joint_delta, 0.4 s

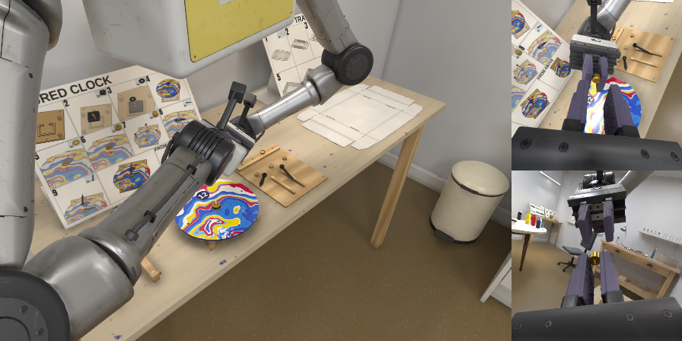R joints -30 30 -45 109 119 -76 27, -9 -29 189, -42 83 38, 85 21 48, 12. L joints -47 42 -71 138 -57 -29 -2, -40 13 234, 40 -77 -50, -88 -17 -43, 22. Torso joints 542. Base. Camera -399 448 624, 43 -65 -63, -83 -56 1

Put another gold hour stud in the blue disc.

R499474487472547459490488 L499499500499497501501500 B500500500
